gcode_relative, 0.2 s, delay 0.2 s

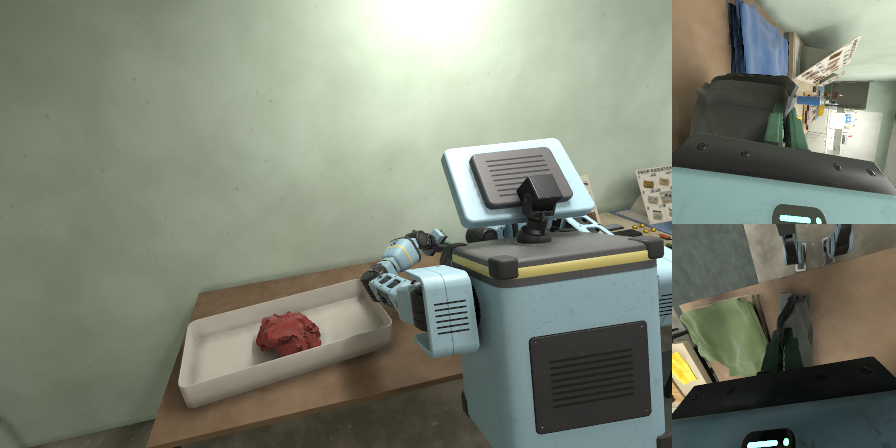R 289 -54 217, -13 -21 -97, -10 97 -20, 4. L 657 -57 213, 40 -82 -41, -16 -50 85, 6. Base. Camera -557 499 906, 92 -6 -40, -10 -99 -9

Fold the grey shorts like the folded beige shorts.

T1 G91 G1 X0.0 Y0.0 Z0.0 A0.0 B0.0 C0.0 S0.0
T2 G91 G1 X0.0 Y0.0 Z0.0 A0.0 B0.0 C0.0 S3.5
